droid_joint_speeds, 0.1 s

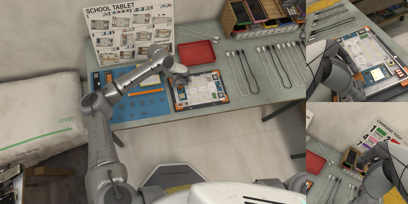R joints 82 81 -42 96 -95 92 -145, 593 -325 465, 0 0 -100, 100 0 0, 104, tips 9 -10 133, 25 112 135, 7 113 135, -11 113 131. L joints 58 29 -56 86 95 -68 -22, 590 -20 34, -34 -3 -94, -11 99 1, 7, tips 17 -35 122, 18 -68 124, 7 -47 72, -11 -45 64. Torso joints 732. Base. Camera 159 132 956, 36 -1 -93, -6 -100 -1

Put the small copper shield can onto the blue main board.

[0.00, 0.00, 0.00, 0.00, 0.00, 0.00, 0.00, 0.00, 0.000, 0.000, 0.000, 0.000, 0.000, 0.000, 0.000, 0.000, 0.000, 0.000, 0.000, 0.000, 0.00, -0.03, -0.01, -0.03, -0.02, 0.01, -0.01, 1.00, -0.009, -0.001, 0.003, -0.008, -0.011, -0.001, 0.000, 0.000, 0.000, 0.000, 0.000, 0.000, 0.000, 0.000, 0.000, 0.00]
